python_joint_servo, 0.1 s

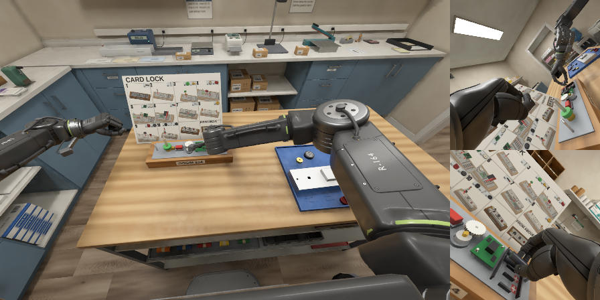R joints 90 17 -109 96 31 -70 100, 597 7 91, 27 0 -96, 96 0 27, 10, tips 13 27 105, 20 50 105, 5 50 106, -9 35 47, -18 35 43. L joints 79 59 -94 56 -2 68 75, 598 321 170, 29 -62 -73, -24 69 -68, 0, tips 29 -54 85, 17 -35 54, 4 -34 54, -8 -32 49, -19 -32 46. Torso joints 785. Base. Head -5 48. Camera 134 -4 553, 66 -6 -75, -9 -100 0
right.servo_j([1.565, 0.293, -1.909, 1.667, 0.541, -1.219, 1.740])
right.gripper.move(0.010)
right.move_thumb(0.013, 0.027, 0.105)
right.move_index(0.020, 0.050, 0.105)
right.move_middle(0.005, 0.050, 0.106)
right.move_ring(-0.009, 0.035, 0.047)
right.move_little(-0.018, 0.035, 0.043)
left.servo_j([1.381, 1.026, -1.647, 0.983, -0.039, 1.192, 1.310])
left.gripper.move(0.000)
left.move_thumb(0.029, -0.054, 0.085)
left.move_index(0.017, -0.035, 0.054)
left.move_middle(0.004, -0.034, 0.054)
left.move_ring(-0.008, -0.032, 0.049)
left.move_little(-0.019, -0.032, 0.046)
torso.move(0.785)
base.move(0.000, 0.000, 0.000)
head.move(-0.086, 0.838)

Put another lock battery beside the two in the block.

right.servo_j([1.547, 0.291, -1.916, 1.661, 0.519, -1.214, 1.751])
right.gripper.move(0.000)
right.move_thumb(0.014, 0.039, 0.101)
right.move_index(0.019, 0.046, 0.104)
right.move_middle(0.005, 0.045, 0.103)
right.move_ring(-0.009, 0.036, 0.047)
left.move_thumb(0.029, -0.055, 0.085)
left.move_index(0.017, -0.035, 0.053)
left.move_ring(-0.008, -0.032, 0.050)
left.move_little(-0.018, -0.031, 0.046)
